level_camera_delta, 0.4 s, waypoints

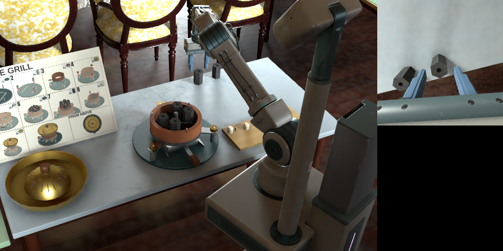R 74 1181 1809, 0 100 0, -97 0 -26, 50. Base. Camera 1259, 2 63 77, 100 -3 0

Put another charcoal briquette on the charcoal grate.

R503524501500499500500 B500500500
